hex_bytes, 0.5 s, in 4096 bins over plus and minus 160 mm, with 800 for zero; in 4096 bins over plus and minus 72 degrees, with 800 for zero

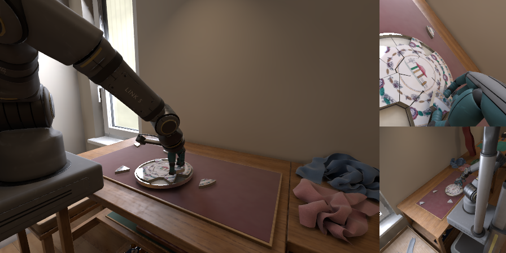R -38 268 525, -1 100 -3, 36 3 93, 14, tips 14 21 90, 14 58 91, 5 37 53. Base. Camera 1096, 0 22 98, 100 -1 0

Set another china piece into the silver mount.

C28AA07F28187D738FFFF800800800800800800800800800800800800
